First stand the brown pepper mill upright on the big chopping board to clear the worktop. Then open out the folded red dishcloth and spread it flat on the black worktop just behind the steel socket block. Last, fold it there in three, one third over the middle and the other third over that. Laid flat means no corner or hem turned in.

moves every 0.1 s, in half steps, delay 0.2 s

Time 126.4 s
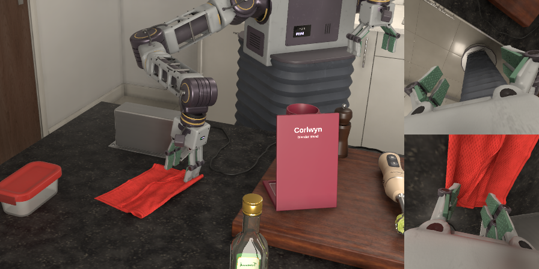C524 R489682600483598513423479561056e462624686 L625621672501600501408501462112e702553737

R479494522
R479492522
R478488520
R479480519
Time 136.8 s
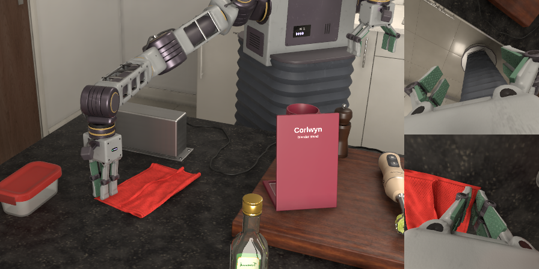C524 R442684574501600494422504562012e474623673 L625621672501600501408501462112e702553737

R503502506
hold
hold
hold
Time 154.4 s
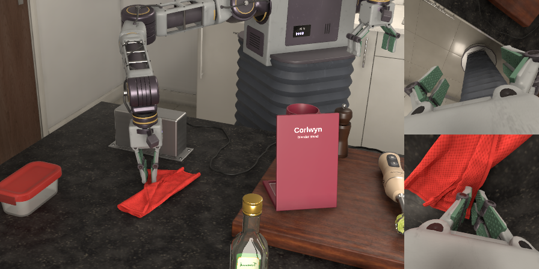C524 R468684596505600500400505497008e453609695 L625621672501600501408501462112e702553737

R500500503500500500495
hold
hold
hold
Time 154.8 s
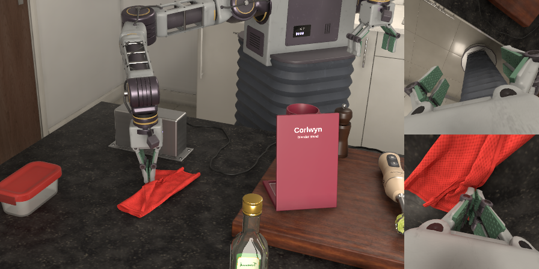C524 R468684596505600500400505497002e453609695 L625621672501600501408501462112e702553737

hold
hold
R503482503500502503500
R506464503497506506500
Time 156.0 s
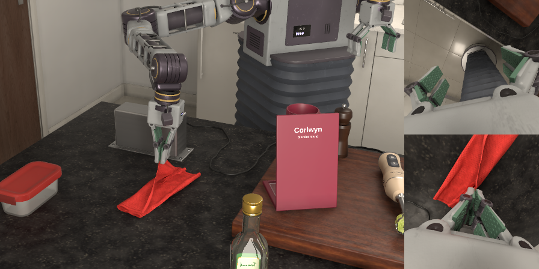C524 R478668593491600495403493524002e454610693 L625621672501600501408501462112e702553737

R545514499500532514500
R541524500500532514500
R535534503505526513500
R530542504507520510500
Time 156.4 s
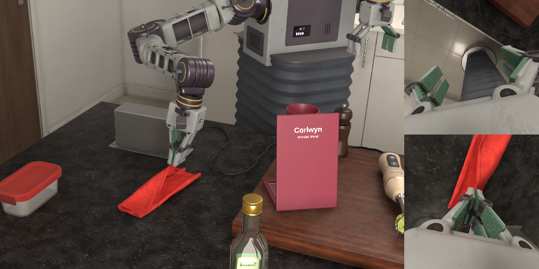C524 R487670591480598498413484547002e460620687 L625621672501600501408501462112e702553737

R521540504507516507500
R514532505504510504500
R506514506
R500502506
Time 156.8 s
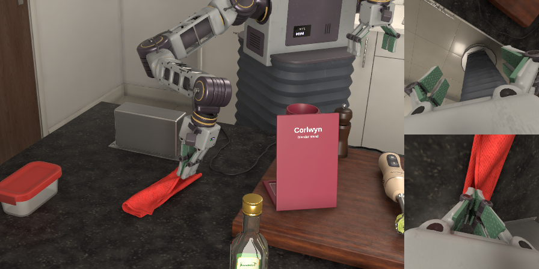C524 R493680591475596507423475558002e468629681 L625621672501600501408501462112e702553737

R499496504500502500500
hold
hold
hold
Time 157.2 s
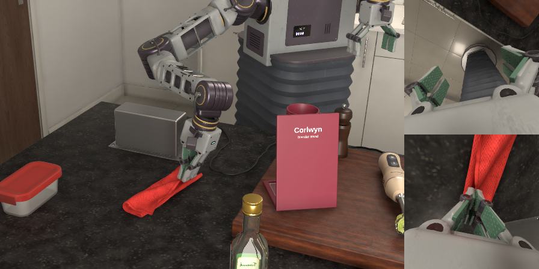C524 R493681592474596508424475559002e469630681 L625621672501600501408501462112e702553737

R502496504
R502496504500500500514
R500494503500500500513
R506494500
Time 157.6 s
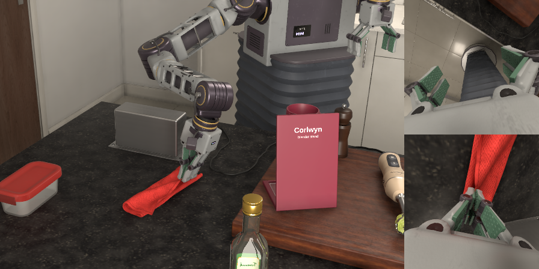C524 R493681592474596508424475559002e469630681 L625621672501600501408501462112e702553737

R513494495
R515476493496498496500
R514442491488498489500
R503430497484498485522
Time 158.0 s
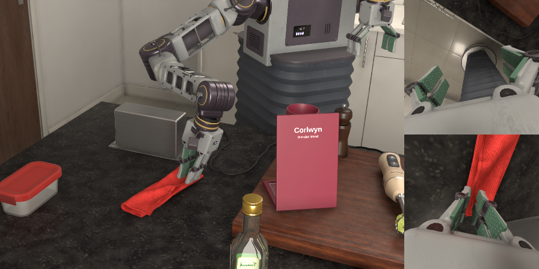C524 R495681591475596508423475559015e470630680 L625621672501600501408501462112e702553737

R486442506487498485500
R472456512490498485540
R465462514491498486500
R469466515493498487517
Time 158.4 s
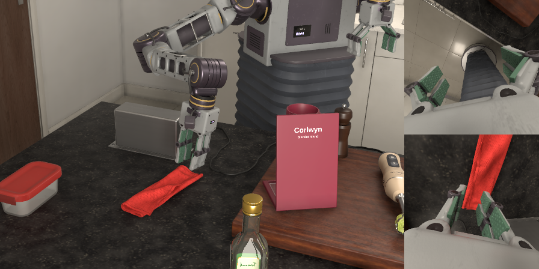C524 R494668590485599498420489560043e465625683 L625621672501600501408501462112e702553737

R475470512493500490500
R485480510497500494500
R493488507
R499496504500500500500
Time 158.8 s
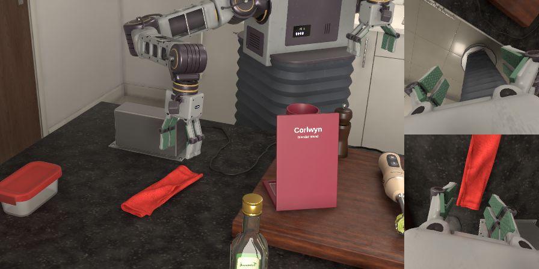C524 R487662592493599492419499559070e457616691 L625621672501600501408501462112e702553737

hold
hold
R493500485499494499493e514518483
R484508465499488499481
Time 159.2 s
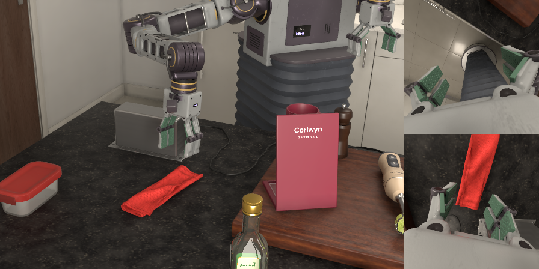C524 R487662592494599492419500559070e456614691 L625621672501600501408501462112e702553737

R476516444499482501500
R471520429499478501484
R471520423499478501500
R471520426497478503484
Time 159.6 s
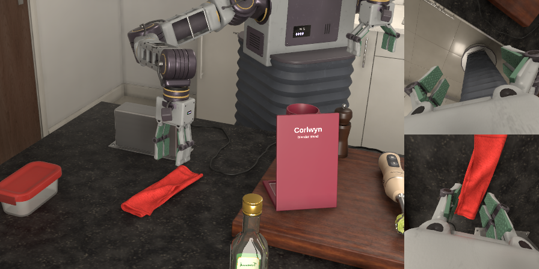C524 R482665582495599491414500550048e461620686 L625621672501600501408501462112e702553737

R473516433496480502500
R476512444496482502500
R478512448496484502494
R481510454497486503500
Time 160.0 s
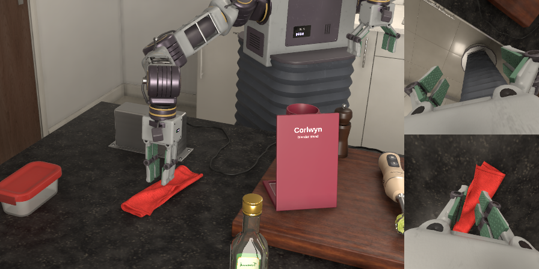C524 R476670566497599490407501536027e474625674 L625621672501600501408501462112e702553737

R485506464497488503500
R492500482
R497498497497498503500
R500496506
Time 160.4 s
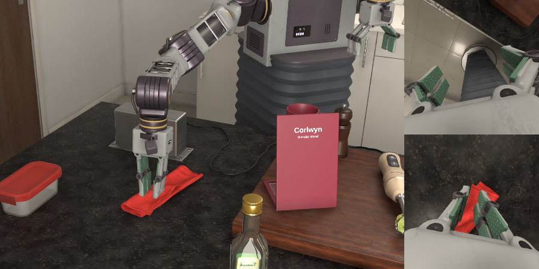C524 R472673556498599490404501527020e486621664 L625621672501600501408501462112e702553737

hold
hold
R501518499497502500493
R501538493496506502500
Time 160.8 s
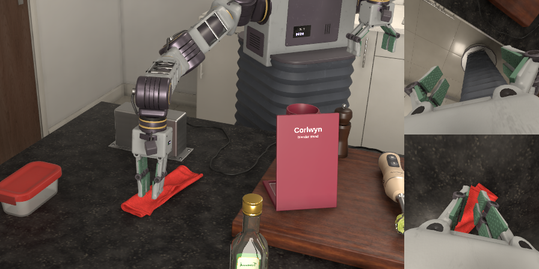C524 R472673556497599489404500527020e487621663 L625621672501600501408501462112e702553737

R501542496
R501532501
R502518504
R502502507
